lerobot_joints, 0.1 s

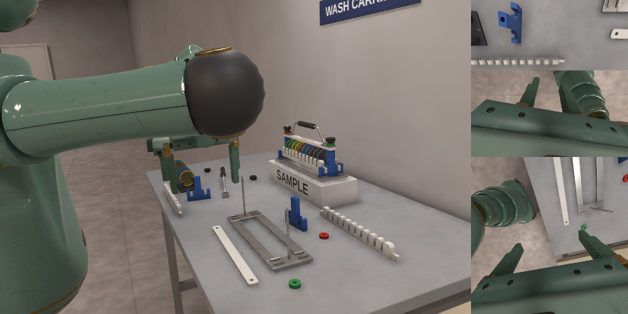R joints 100 45 -86 125 -122 115 142, 378 -163 222, 0 0 -100, 99 -17 0, 110. L joints 63 53 -59 117 121 -129 83, 416 253 131, 0 1 -100, -35 -93 0, 40. Torso joints 357. Base. Camera 136 -790 434, 43 87 -24, 88 -46 -8
{"right_j1.pos": 100.5, "right_j2.pos": 45.1, "right_j3.pos": -86.1, "right_j4.pos": 124.6, "right_j5.pos": -121.6, "right_j6.pos": 114.8, "right_j7.pos": 141.7, "right_grip.pos": 100, "left_j1.pos": 63.2, "left_j2.pos": 52.8, "left_j3.pos": -58.6, "left_j4.pos": 117.5, "left_j5.pos": 120.8, "left_j6.pos": -128.8, "left_j7.pos": 83.1, "left_grip.pos": 36, "t1.pos": 356.8, "forward.pos": 0.0, "left.pos": 0.0, "turn_left.pos": 0.0}

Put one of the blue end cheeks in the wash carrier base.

{"right_j1.pos": 100.5, "right_j2.pos": 45.0, "right_j3.pos": -86.1, "right_j4.pos": 124.6, "right_j5.pos": -121.7, "right_j6.pos": 114.9, "right_j7.pos": 141.7, "right_grip.pos": 100, "left_j1.pos": 63.1, "left_j2.pos": 52.8, "left_j3.pos": -58.5, "left_j4.pos": 117.5, "left_j5.pos": 120.8, "left_j6.pos": -128.7, "left_j7.pos": 83.0, "left_grip.pos": 36, "t1.pos": 356.9, "forward.pos": 25.0, "left.pos": 10.1, "turn_left.pos": 0.4}
